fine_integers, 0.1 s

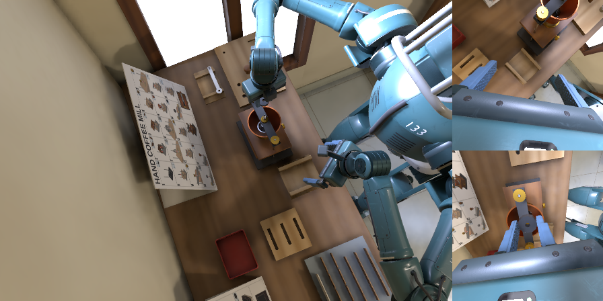R 383 -216 251, 0 0 -100, -100 -9 0, 33. L 317 17 238, 28 -41 -87, -82 -58 0, 110. Base. Camera 576 215 1241, -3 -31 -95, -93 37 -9
38264,-21619,25113,23152,-21199,61,3291,31730,1725,23771,25094,-12987,6644,11000,0,0,0

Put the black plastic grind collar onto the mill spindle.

38959,-19138,25313,23187,-21219,62,2692,31719,1730,23759,25085,-12985,6644,11000,1,-19,-2
